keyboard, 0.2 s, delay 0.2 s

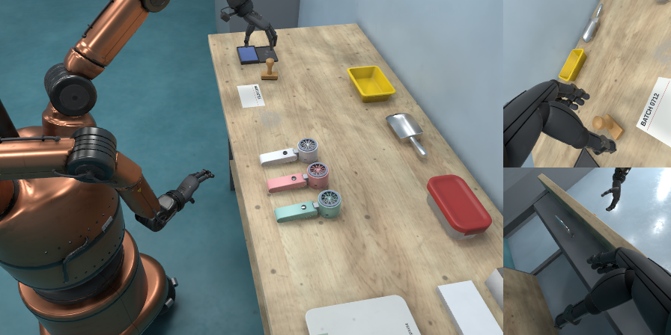R -154 972 860, 37 77 52, 45 -64 62, 81, tips 13 -10 103, 18 89 104, 3 90 105, -11 90 102. L 33 689 1235, 0 100 0, -98 0 19, 71, tips 13 2 105, 18 -81 105, 3 -81 105, -11 -81 102. Camera 989, 1 72 70, 100 -1 0

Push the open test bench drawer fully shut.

esc
